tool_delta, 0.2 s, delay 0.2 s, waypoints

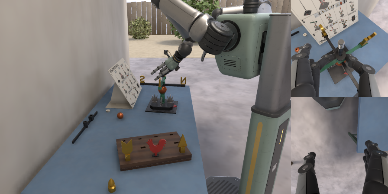R 488 336 1610, 0 100 0, -99 0 16, 126, tips 0 -75 145, 23 74 147, 0 74 147, -23 74 147. L 105 376 1367, -49 73 47, 74 6 68, 18, tips 0 22 144, 23 -79 145, 0 -15 144, -23 -78 145. Base. Camera 609, -1 36 93, 100 2 0

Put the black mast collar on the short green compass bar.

R500500500 L496501504500500500485t500487495i500500500m500521490r500500500 B500500500
